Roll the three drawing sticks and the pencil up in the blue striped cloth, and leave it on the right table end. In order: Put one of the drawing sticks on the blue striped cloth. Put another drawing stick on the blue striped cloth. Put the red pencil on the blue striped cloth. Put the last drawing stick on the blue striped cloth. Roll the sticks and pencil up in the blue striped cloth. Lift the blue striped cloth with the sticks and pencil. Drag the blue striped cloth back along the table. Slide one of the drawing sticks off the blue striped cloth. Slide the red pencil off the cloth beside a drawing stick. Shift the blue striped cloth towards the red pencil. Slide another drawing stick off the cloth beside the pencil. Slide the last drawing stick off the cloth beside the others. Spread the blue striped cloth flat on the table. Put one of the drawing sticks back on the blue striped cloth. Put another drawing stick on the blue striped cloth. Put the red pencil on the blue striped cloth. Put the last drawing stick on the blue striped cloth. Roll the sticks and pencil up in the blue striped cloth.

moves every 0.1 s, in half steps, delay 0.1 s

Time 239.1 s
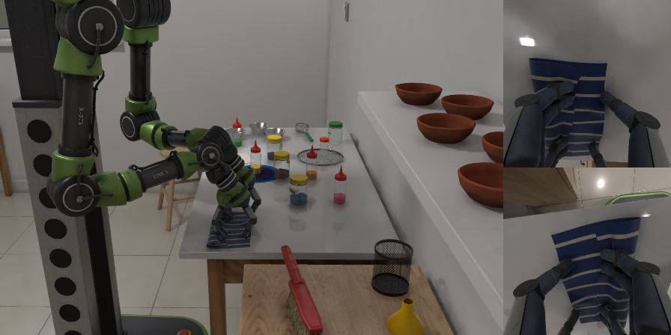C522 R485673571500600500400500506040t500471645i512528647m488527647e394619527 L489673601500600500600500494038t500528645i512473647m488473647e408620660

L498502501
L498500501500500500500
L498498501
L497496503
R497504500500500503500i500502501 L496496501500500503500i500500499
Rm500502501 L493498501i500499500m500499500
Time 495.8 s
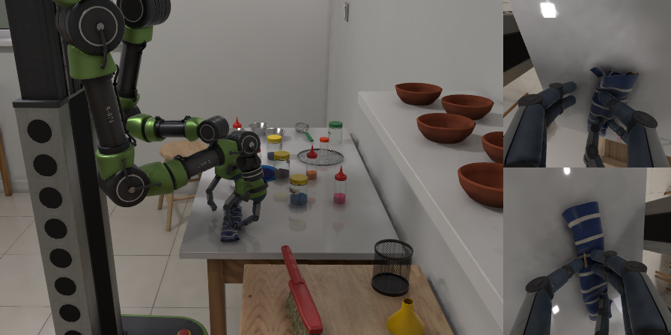C522 R486672585460592496409461511011t500486645i512514646m488513647e420621542 L475670607480593470598520495032t500525646i512476647m488476647e392616662

R499500498500500503500t500504500i500496500m500495500
hold
R499500498500502503500t500504500i500495500m500495500
R497500500500502503500t500504500i500495500m500495500 Lt500499500
R497500500501500504500t500504500i500495500m500495500
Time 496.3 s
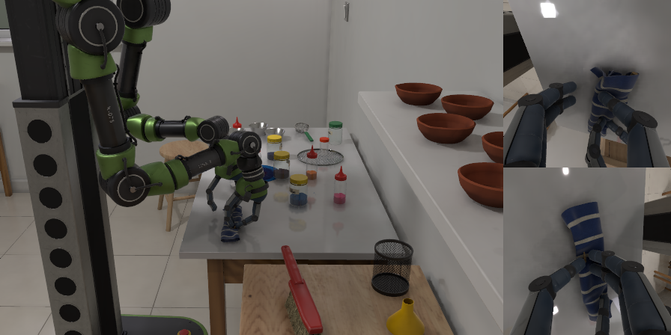C522 R486672585459591496409459511004t500489645i512510646m488509647e420621543 L475670607480593470598520495032t500525646i512476647m488476647e392616662

R497500500501500504500t500504500i500495500m500494500
R497500500499500506500t500499500i500495500m500494499
Ri500495500m500493499 Lt500501500
R497502500498500504500t500501500i500499500m500497499
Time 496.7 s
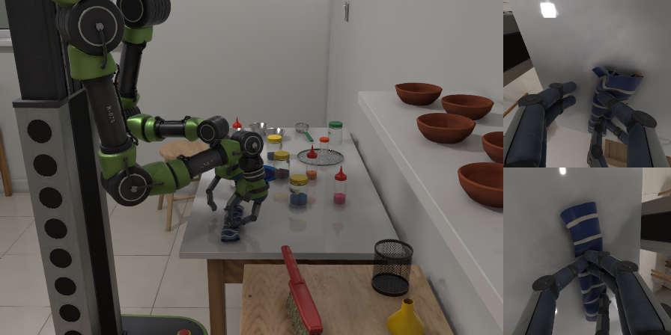C522 R485671585456590497411457511000t500492645i512505647m488507648e421621543 L475670607480593470598520495031t500524645i512476647m488476647e392616662

R497502500500500503500t500506498i500498498m500495497
R497502500501500504500t500508497i500498498m500494497
hold
R498500501500500503500t500505498i500497499
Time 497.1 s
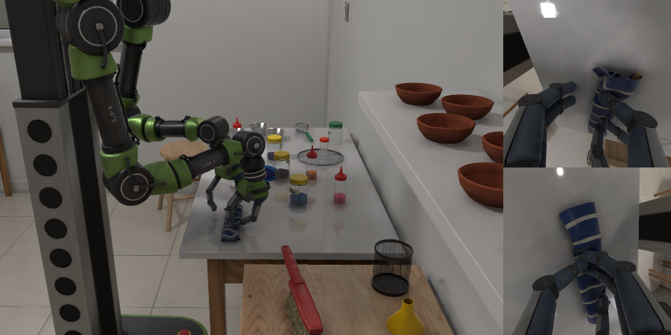C522 R485672585454589497412455512000t500494645i512503646m488503646e422621544 L475670607480593470598520495032t500525646i512476647m488476647e392616662

Rt500504499
hold
hold
hold
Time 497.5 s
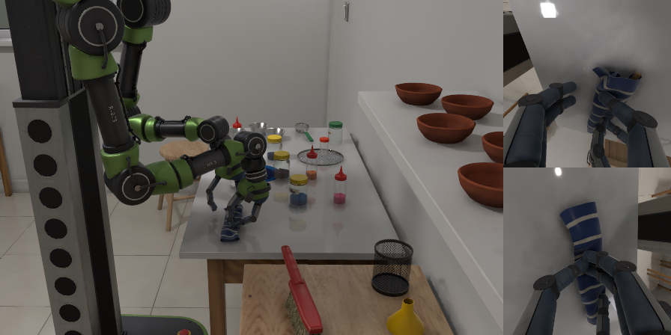C522 R485672585453588496412453512000t500494645i512503646m488503646e423621544 L475670607480593470598520495032t500525645i512476647m488476647e392616662

hold
hold
hold
hold
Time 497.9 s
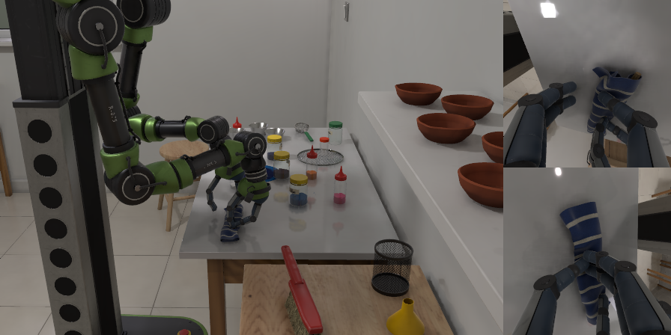C522 R485672585453588496412453512000t500494645i512503646m488503646e423621544 L475670607480593470598520495032t500525646i512476647m488476647e392616662

hold
hold
hold
hold
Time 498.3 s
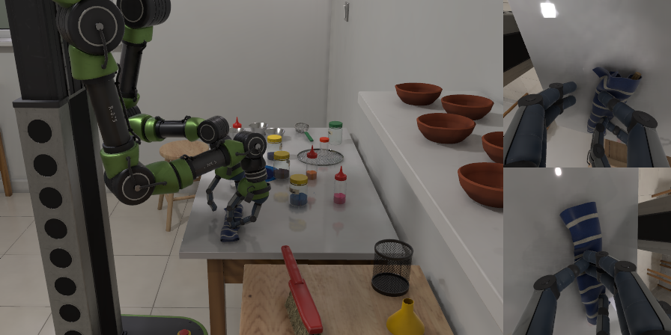C522 R485672585453588496412453512000t500494645i512503646m488503646e423621544 L475670607480593470598520495032t500525645i512476647m488476647e392616662

hold
hold
hold
hold
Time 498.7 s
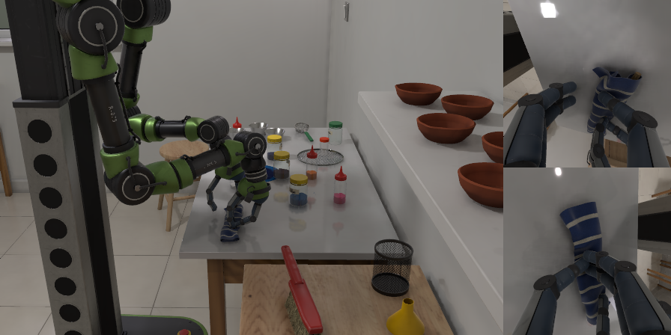C522 R485672585453588496412453512000t500494645i512503646m488503646e423621544 L475670607480593470598520495032t500525645i512476647m488476647e392616662

hold
R499496498i500498499m500497499
R499492498t500500499i500501500m500501500
R499490498t500494500i500507500m500507500
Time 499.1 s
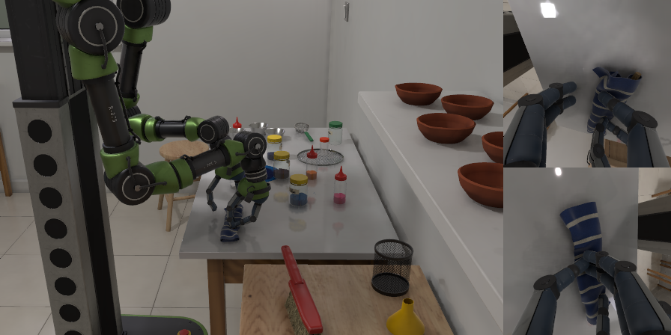C522 R485672585453588496412453512000t500494645i512503646m488503646e423621544 L475670607480593470598520495032t500525645i512476647m488476647e392616662

R500488500t500496500i500506500m500506500
R500484500t500491501i500510501m500510501
R497482500t500495501i500506501m500506501
R497480500t500492500i500509500m500509500
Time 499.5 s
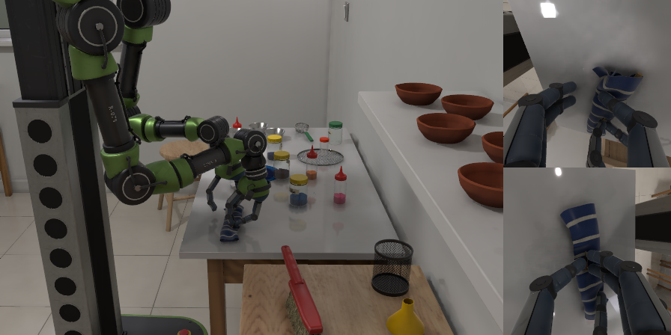C522 R485670585453588497412453512003t500489645i512509646m488509646e423621544 L475670607480593470598520495032t500525645i512476647m488476647e392616662

R497482500t500497500i500504500m500504500
R500484500t500494500i500506500m500506500
R499488498i500504500m500504500
hold
